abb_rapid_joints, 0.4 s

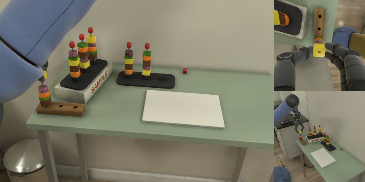R joints -36 139 46 136 -60 26 1, 532 -230 162, -3 1 -100, -100 9 3, 29, tips 0 -27 176, 15 24 178, -15 25 178. Torso joints 605. Base. Camera -336 -565 674, 83 0 -56, 1 -100 1
MoveAbsJ [-36.0,138.7,46.2,135.8,-60.0,25.6,1.0], vmax, fine, tool0;
g_MoveTo 28.7;
Set_thumb [0.0,-26.6,176.0];
Set_index [15.2,24.4,177.8];
Set_middle [-15.2,24.7,177.6];
Set_torso [605.1];
Set_base [0.0,0.0,0.0];

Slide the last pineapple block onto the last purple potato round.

MoveAbsJ [-39.5,138.6,46.0,136.5,-59.5,21.6,1.6], vmax, fine, tool0;
g_MoveTo 13.8;
Set_thumb [0.0,-14.2,172.3];
Set_index [15.2,13.5,174.7];
Set_middle [-15.2,13.8,174.6];
Set_torso [603.9];
